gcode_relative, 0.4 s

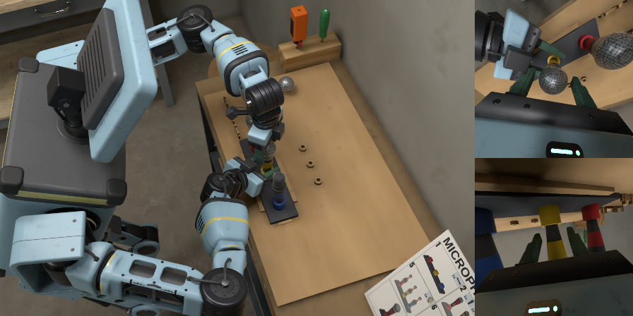R 522 46 77, 68 57 -46, -65 76 -2, 50. L 522 47 156, 0 0 -100, 53 85 0, 70. Base. Camera 430 -739 1291, 1 56 -83, 99 -11 -6

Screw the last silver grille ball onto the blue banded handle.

T1 G91 G1 X-4.0 Y-3.6 Z0.6
T2 G91 G1 X-0.4 Y-0.4 Z5.5
